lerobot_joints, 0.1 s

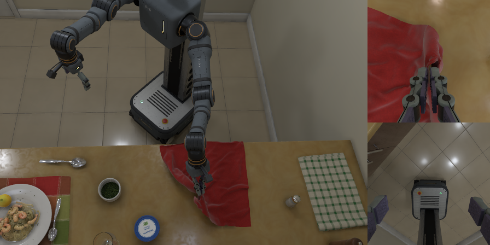R joints 106 -23 11 7 -115 25, 607 27 230, 0 0 -100, 0 -100 0, 106. L joints 61 45 57 7 -95 34, 581 677 126, 26 46 -85, 91 -41 6, 4. Torso joints 634. Camera 918 759 1295, -39 -24 -89, -66 75 8
{"right_j1.pos": 105.8, "right_j2.pos": -22.9, "right_j3.pos": 11.0, "right_j4.pos": 6.7, "right_j5.pos": -115.4, "right_j6.pos": 25.0, "right_grip.pos": 100, "left_j1.pos": 61.1, "left_j2.pos": 44.9, "left_j3.pos": 56.8, "left_j4.pos": 7.2, "left_j5.pos": -94.8, "left_j6.pos": 33.8, "left_grip.pos": 4, "t1.pos": 633.7}

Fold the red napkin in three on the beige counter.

{"right_j1.pos": 105.8, "right_j2.pos": -22.9, "right_j3.pos": 10.9, "right_j4.pos": 6.7, "right_j5.pos": -115.4, "right_j6.pos": 25.0, "right_grip.pos": 100, "left_j1.pos": 60.3, "left_j2.pos": 49.3, "left_j3.pos": 60.6, "left_j4.pos": 12.6, "left_j5.pos": -99.8, "left_j6.pos": 33.9, "left_grip.pos": 0, "t1.pos": 633.6}
